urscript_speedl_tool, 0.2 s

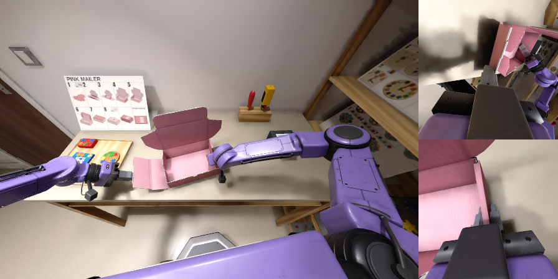R 25 587 375, -16 84 52, 96 0 30, 13. L -304 536 251, 71 67 22, 64 -74 21, 0. Base. Camera 614, 0 77 64, 100 0 0

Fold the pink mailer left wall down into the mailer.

speedl(in_tool([-0.010, 0.001, 0.003, 0.00, 0.01, -0.04]), a=5) # right
rq_move(244) # right
speedl(in_tool([0.001, 0.100, 0.027, 0.00, 0.00, 0.00]), a=5) # left
rq_move(255) # left
set_base([0.000, 0.000, 0.00])
